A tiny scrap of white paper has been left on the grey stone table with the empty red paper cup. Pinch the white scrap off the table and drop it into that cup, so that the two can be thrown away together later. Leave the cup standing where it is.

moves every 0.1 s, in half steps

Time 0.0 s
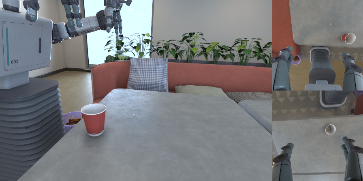C519 R451490347500600500519500598126t500425646i512574647m488574647e376473307 L471491442500600500481500402126t500575645i512426647m488426647e445473522

R497502500 L497502500
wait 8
L499502498t500499500i500501500m500501500
L506518488500506500500t500494500i500506500m500506500e500496493
L515536474500512500500t500488500i500512500m500512500e499490486
L526560461500520500500t500488500i500512500m500512500e499486478
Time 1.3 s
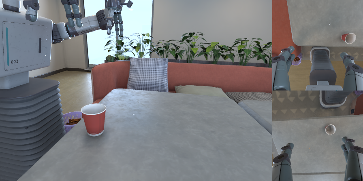C519 R451490347500600500519500598126t500425646i512574647m488574647e376473307 L472493440500600500479500402125t500572646i512430647m488430647e445472521

L532576452499524498500t500490500i500511500m500511500e500484470
L532586452499528498500t500493500i500511500m500511500e505502466
L530588453499528498500t500495500i500511500m500511500
L531592455500528500500t500495500i500511500m500511500
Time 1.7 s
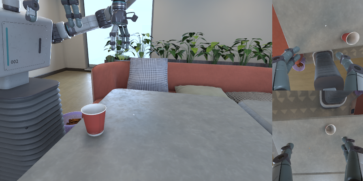C519 R451490347500600500519500598126t500425646i512574647m488574647e376473307 L480511429500600500460500409095t500558646i512446647m488446647e446473515

L528592457500528500500t500494500i500511498m500511498
L527594460499528498500t500493500i500511494m500511494
L524594462499526498500t500492500i500512489m500512489
L524594465499526498500t500491499i500513486m500513486
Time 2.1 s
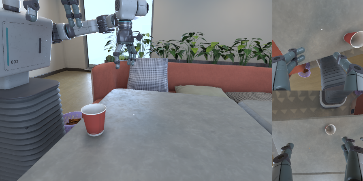C519 R451490347500600500519500598126t500425646i512574647m488574647e376473307 L486530421499600501442500418073t500551646i512461641m488461641e449482506

L523596463499526498500t500491495i500511489m500511489
L524596465499528498500t500491492i500503494m500503494
L522598466499528498500t500491489i500502498m500502498
L519598469499528498500t500488487i500502499m500502499
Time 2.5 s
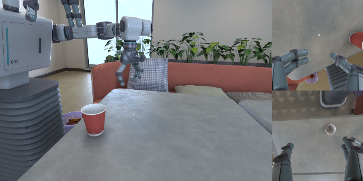C519 R451490347500600500519500598126t500425646i512574647m488574647e376473307 L492550413500600500427500431052t500539639i512470631m488470631e449491497

L519596471499526498500t500490491i500503500m500503500
L519600471499526498500t500495499i500502499m500502499
L518596474499524498500t500498503i500506498m500506498
L512584479499518498500t500504501i500501500m500501500
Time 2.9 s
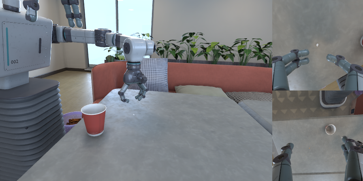C519 R451490347500600500519500598126t500425646i512574647m488574647e376473307 L496570407500600500416500446040t500530632i512473630m488473630e447502487

L509568486t500500497
R497500502 L506546491499502498500t500499496
L502530493t500497498
L499516498t500497499
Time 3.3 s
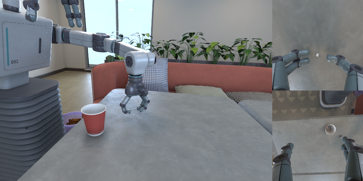C519 R451490347500600500519500598126t500425646i512574647m488574647e376473307 L498580405500600500414500449040t500530630i512473630m488473630e445507482

hold
L498500501t500499500
hold
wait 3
L497500502
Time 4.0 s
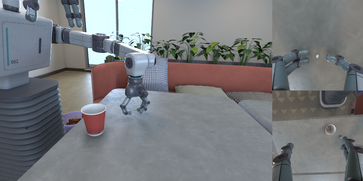C519 R451490347500600500519500598126t500425646i512574647m488574647e376473307 L498582404500600500414500449038t500528629i512473630m488473630e445508481

hold
hold
hold
L495502504t500494500i500505500m500505500
L495504506t500489500i500511500m500511500
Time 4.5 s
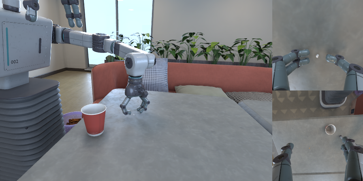C519 R451490347500600500519500598126t500425646i512574647m488574647e376473307 L498582405500600500414500449036t500527629i512474630m488474630e445508482

L496506508t500499500i500501500m500501500
L497506510t500501500i500499500m500499500
L494504509t500501500i500503500m500503500
L494504509t500497500
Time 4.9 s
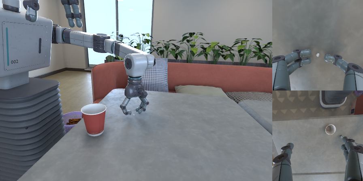C519 R451490347500600500519500598126t500425646i512574647m488574647e376473307 L497583406500600500414500449029t500524630i512477631m488477631e446508484

L496506508t500495500i500505500m500505500
L495508506t500495500i500504500m500504500
L495510506t500496500i500503500m500503500
L495510506t500497500
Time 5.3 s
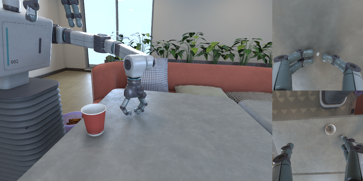C519 R451490347500600500519500598126t500425646i512574647m488574647e376473307 L496584407500600500414500449018t500519630i512483631m488483631e446509486

L495510506t500501500
L494508505t500501500i500501500m500501500
L493510508t500500499
L495510506
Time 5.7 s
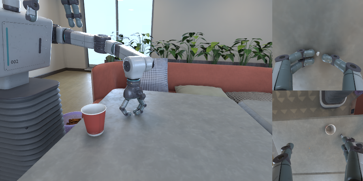C519 R451490347500600500519500598126t500425646i512574647m488574647e376473307 L496586408500600500414500449016t500518629i512485630m488485630e447509487

L498500501t500498500
Lm500499501
Li500499501
hold
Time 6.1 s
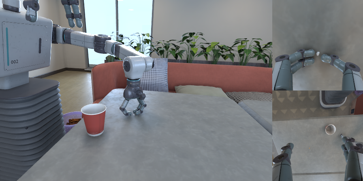C519 R451490347500600500519500598126t500425646i512574647m488574647e376473307 L496586408500600500414500449014t500517629i512485630m488485630e447509487

hold
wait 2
L500500500t500497500i500503500m500503500
Lt500495500i500505500m500505500
Li500505500m500505500
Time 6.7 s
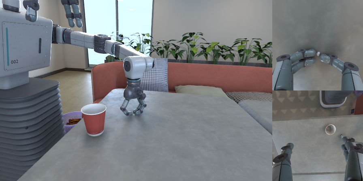C519 R451490347500600500519500598126t500425646i512574647m488574647e376473307 L496585408500600500414500449008t500513629i512488631m488488631e447509487

Lt500496501i500505500m500505500
Lt500497500i500505500m500505500
Lt500497500i500505500m500505500
Lt500496500i500505500m500505500
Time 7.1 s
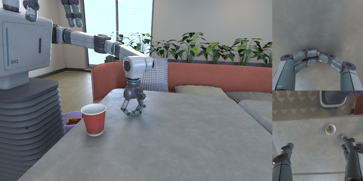C519 R451490347500600500519500598126t500425646i512574647m488574647e376473307 L496585408500600500414500449000t500510630i512492631m488492631e447509487

Lt500496500
Lt500500499i500501499m500500499
hold
hold
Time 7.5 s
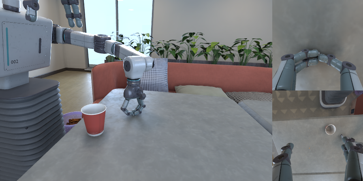C519 R451490347500600500519500598126t500425646i512574647m488574647e376473307 L496585408500600500414500449000t500510630i512494631m488494630e447509487

hold
hold
hold
Lt500499499
hold
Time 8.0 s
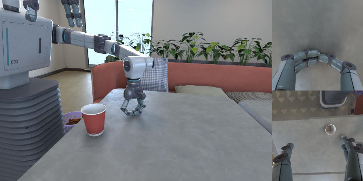C519 R451490347500600500519500598126t500425646i512574647m488574647e376473307 L496585408500600500414500449000t500510630i512494630m488494630e447509487

hold
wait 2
L498498501
L498492501
L498486501
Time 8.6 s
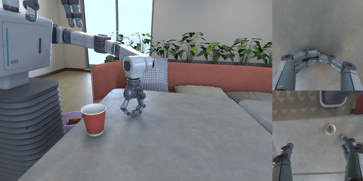C519 R451490347500600500519500598126t500425646i512574647m488574647e376473307 L496585408500600500414500449000t500510630i512494630m488494630e447509487

L497482502
L497478502
L498474501
L498474501
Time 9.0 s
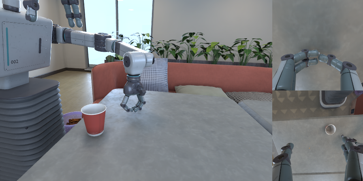C519 R451490347500600500519500598126t500425646i512574647m488574647e376473307 L496581408500600500414500449000t500510630i512494630m488494630e447506488

L498484501
hold
hold
hold
L493482498499500498500
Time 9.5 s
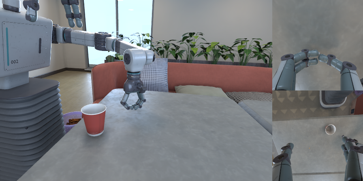C519 R451490347500600500519500598126t500425646i512574647m488574647e376473307 L496578408500600500414500449000t500510630i512494630m488494630e447506488

L488460494495500496500
L479436485492500493500
L468428477491500494500
L458428467491500494500
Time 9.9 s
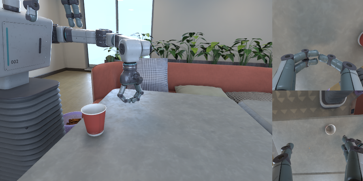C519 R451490347500600500519500598126t500425646i512574647m488574647e376472307 L492566405504600495414501449000t500510630i512494630m488494630e449500492

L447438459490500493500
L440450452490500493500
L432460446490500493500
L430476442488500494500
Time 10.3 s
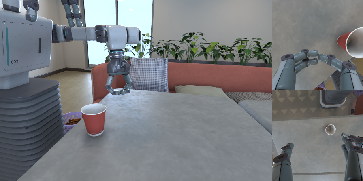C519 R451490347500600500519500598126t500425646i512574647m488574647e376473307 L483556396509599489414502449000t500510630i512494630m488494630e449495492

L429486441488500494500
L429498441490500493500
L429506441490502493500
L439512451491502494500
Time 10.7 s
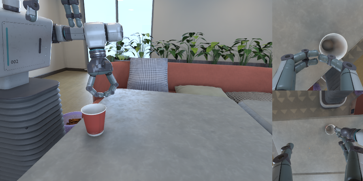C519 R451490347500600500519500598126t500425646i512574647m488574647e376473307 L467554382514597480414502449000t500510630i512494630m488494630e447494487

L450514462
L467512475
L477508482499498498500
L488504491
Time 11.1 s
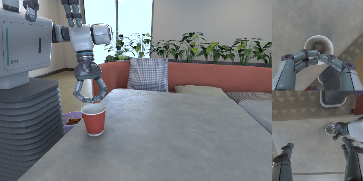C519 R451490347500600500519500598126t500425646i512574647m488574647e376473307 L459556375516596478414502449000t500510630i512494630m488494630e446494482

hold
hold
hold
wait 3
Lt500501500i500499500
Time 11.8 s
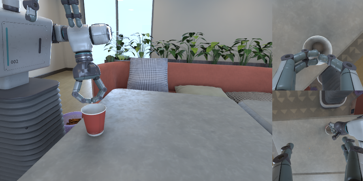C519 R451490347500600500519500598126t500425646i512574647m488574647e376473307 L459556375516596478414503449000t500510630i512494630m488494630e446494481

Lt500502500i500498500m500498500
Lt500503500i500497500m500497500
Lt500505500i500494500m500493500
Lt500510500i500489500m500489500
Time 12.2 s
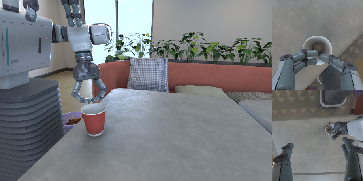C519 R451490347500600500519500598126t500425646i512574647m488574647e376473307 L459556375516596478414503449005t500513630i512491630m488491630e446494481

Lt500510500i500488500m500488500
Lt500507500m500491501
hold
hold
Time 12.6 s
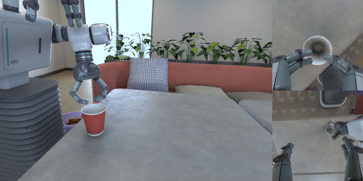C519 R451490347500600500519500598126t500425646i512574647m488574647e376473307 L459556375516596478414503449026t500522629i512479630m488480631e446494482

Lm500499500
Lt500501500i500499500m500498500
L497492502t500506501i500493500m500493500
L497478502t500502500i500498500m500498500
L493448508t500506500i500493500m500493500
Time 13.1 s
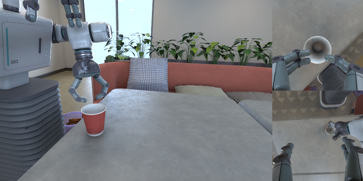C519 R451490347500600500519500598126t500425646i512574647m488574647e376473307 L459554375516596478414503449034t500526630i512475631m488475631e446493482

L489422516t500501500i500499500m500499500
L485410526t500506500i500493500m500494500
L481412529t500509505i500490507m500490507
L482430526t500513511i500487513m500484514
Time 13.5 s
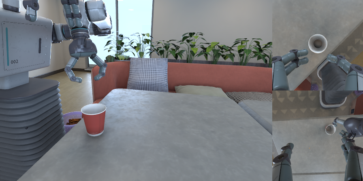C519 R451490347500600500519500598126t500425646i512574647m488574647e376473307 L456535380516596478414503449049t500533632i512467634m488467635e447485486

L485450521t500517515i500487514m500486514
L492476513t500513511m500492508
Li500493505m500494504
L498500501
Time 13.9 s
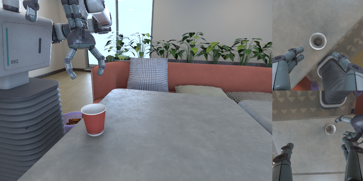C519 R451490347500600500519500598126t500425646i512574647m488574647e376473307 L454530382516596478414503449077t500549646i512455646m488454646e447482488

Li500497501m500497501
hold
hold
hold
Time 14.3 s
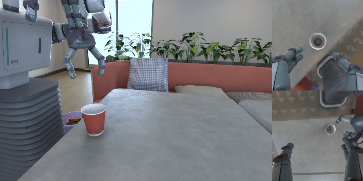C519 R451490347500600500519500598126t500425646i512574647m488574647e376473307 L454530382516596478414503449079t500548646i512453647m488452647e447482488

hold
hold
hold
hold
